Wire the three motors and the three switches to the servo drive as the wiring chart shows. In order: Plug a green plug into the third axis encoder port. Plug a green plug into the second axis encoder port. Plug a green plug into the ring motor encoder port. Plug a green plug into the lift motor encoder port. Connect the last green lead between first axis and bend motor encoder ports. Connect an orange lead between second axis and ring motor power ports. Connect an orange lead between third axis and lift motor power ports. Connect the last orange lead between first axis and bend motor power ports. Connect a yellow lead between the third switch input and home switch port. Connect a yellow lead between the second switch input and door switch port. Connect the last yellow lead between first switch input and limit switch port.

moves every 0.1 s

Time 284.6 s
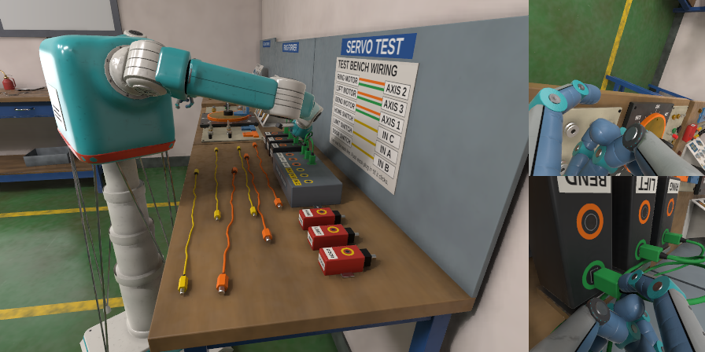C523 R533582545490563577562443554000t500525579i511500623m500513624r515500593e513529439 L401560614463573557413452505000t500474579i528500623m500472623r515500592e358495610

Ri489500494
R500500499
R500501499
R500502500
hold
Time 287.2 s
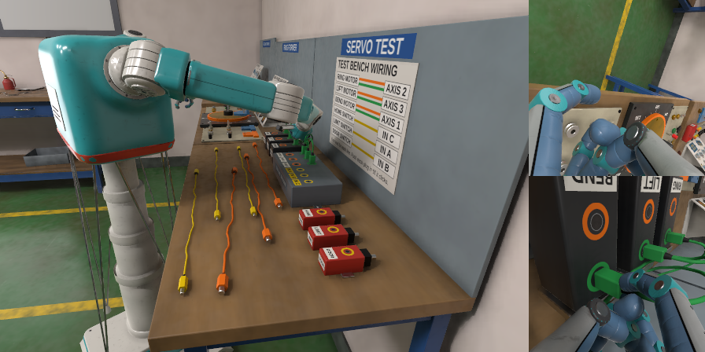C523 R533584545490562578562442553000t500525579i512500623m500513624r515500593e512531439 L400560614463573557412452505000t500474579i528500623m500472623r515500592e358495610

R499512500
R501500501500500500500
R500500500499500500500
hold
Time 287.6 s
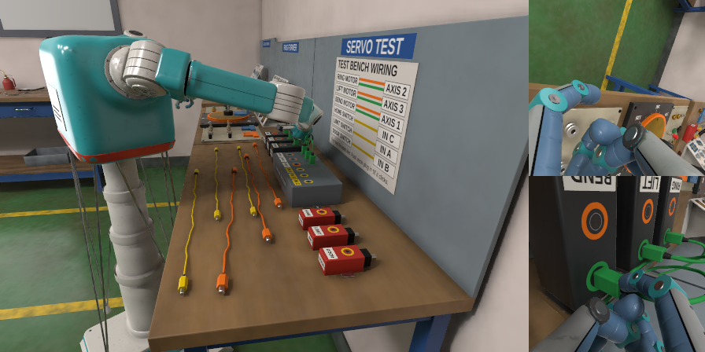C523 R533583545490562578562442553000t500525579i512500623m500512623r515500593e513531438 L401561614463573557413452506000t500474579i528500623m500472623r515500592e358495610

hold
R500501500499500500500
L500499500
R499501500499500500500i495500497m500497498
R499501500498500500500i506500500m500506500
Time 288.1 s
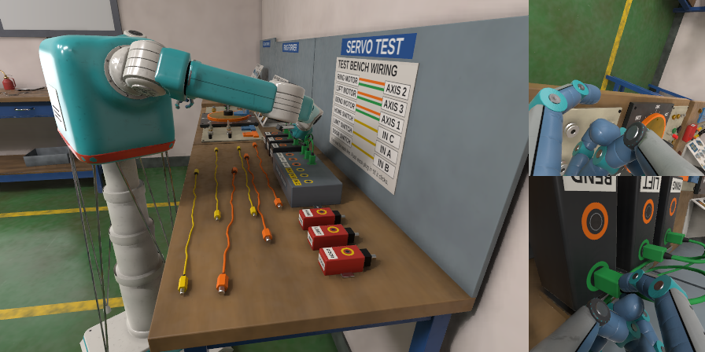C523 R533583545490562578562443554000t500525579i512500623m500512623r514500593e513531439 L401561614463573557413452505000t500474579i528500623m500472623r515500592e358495610

Rt500498505
Ri506500499m500506499
Rt500498506i506500499m500506499
Ri506500499m500508500
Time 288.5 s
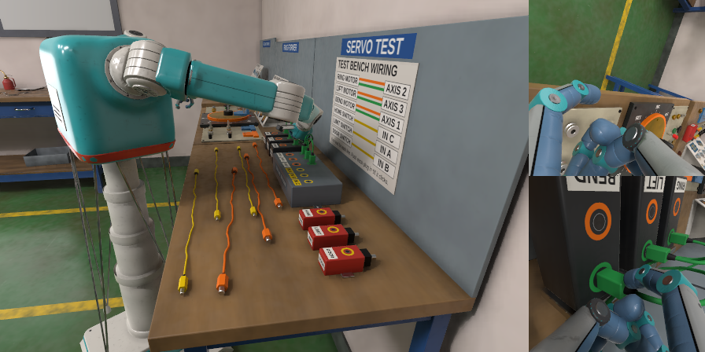C523 R533584545490563577562444555000t500526579i518500622m500519622r515500593e513530439 L401561614463573557413452505000t500474578i528500623m500472623r515500593e358495610

Ri508500500m500509501
Ri509500501
hold
Ri504500501m500502500
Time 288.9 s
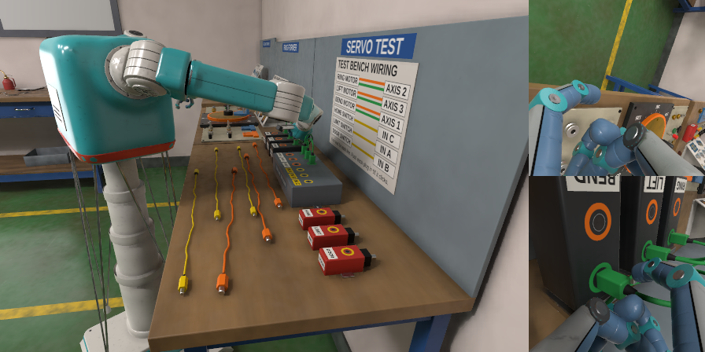C523 R533584545490563577562444555000t500526579i527500622m500527623r515500592e513530439 L401561614463573557413452505000t500474579i528500623m500472623r515500592e358495610

hold
hold
R499496496t500498506
R499494492501500500500
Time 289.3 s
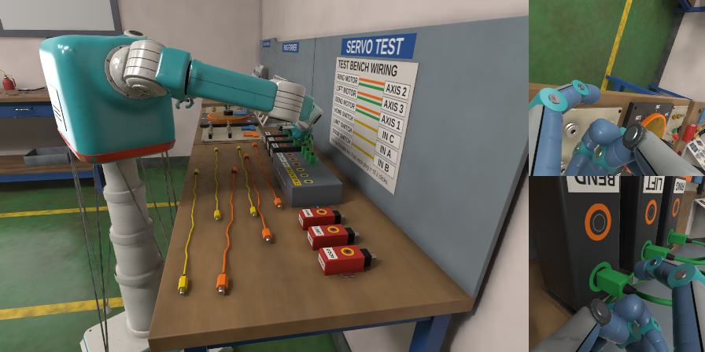C523 R533584544490563577562444555000t500526579i528500623m500528623r515500593e513530439 L401561614463573557413452506000t500474578i528500623m500472623r515500592e358495610

R499491488
R499489486501500500500
R494486488501501499500
R488483491500503499500
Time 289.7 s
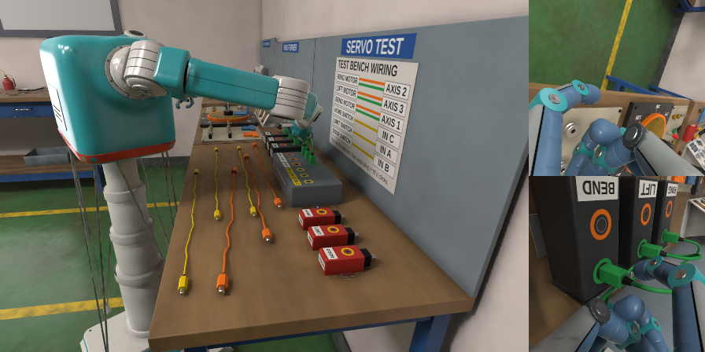C523 R532579539491562578562442553000t500526579i528500623m500528623r515500592e514527432 L401561614463573557413452506000t500474579i528500623m500472623r515500592e358495610

R483485494498507500500
R480490496497510501500r503500492
R481493498498510501500t500498506
R484494499498509502500
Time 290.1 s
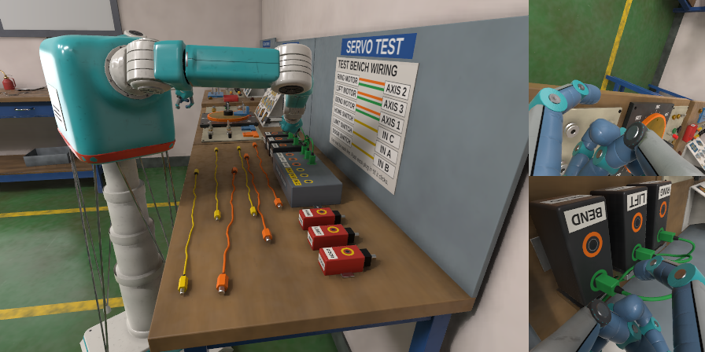C523 R524576538501564577569444546000t500526579i528500623m500528623r515500593e516511431 L401561614463573557413452505000t500474579i528500623m500472623r515500592e358495610

R485495499497509502500t500498506
R488496501497511502500
R492497505497514502500e500513502
R494498510497515501500
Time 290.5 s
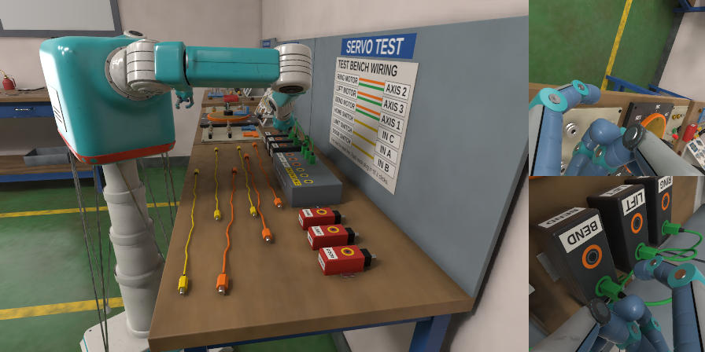C523 R520575539513568572578448535000t500526579i528500623m500528623r515500592e516511433 L401561614463573557413452505000t500474578i528500623m500472623r515500593e358496610

R495497515497514501500
R496498518497514501500
R496501520497514501500
R495502521497513501500t500498506r503500491
